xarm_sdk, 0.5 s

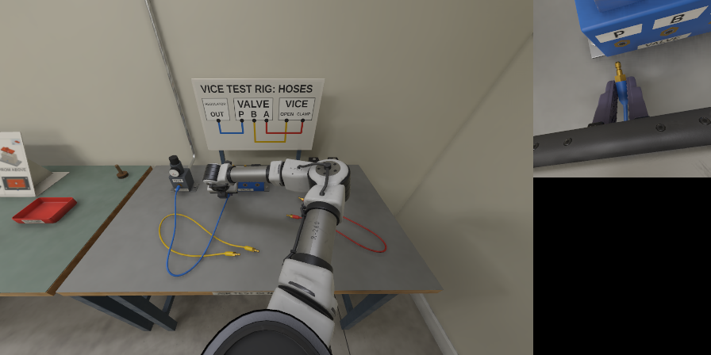R 820 171 55, 49 0 -87, 0 -100 0, 14. Base. Head 0 40. Camera 255 0 622, 76 0 -64, 0 -100 0
arm.set_servo_cartesian([820.3, 170.5, 54.7, 179.8, -29.6, -0.1])
arm.set_gripper_position(112)
base.move(0.0, 0.0, 0.0)
head.move(-0.1, 40.1)

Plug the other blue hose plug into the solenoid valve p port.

arm.set_servo_cartesian([824.8, 165.8, 54.3, 180.2, -29.6, 0.0])
arm.set_gripper_position(0)
base.move(0.1, 0.0, 0.0)
